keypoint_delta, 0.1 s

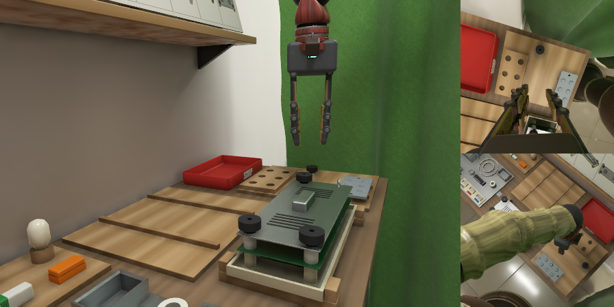R 160 115 662, 1 100 1, 99 -1 -17, 38. Camera 1056, -1 22 97, 100 3 0

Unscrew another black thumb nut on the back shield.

R487500457511499522489499472
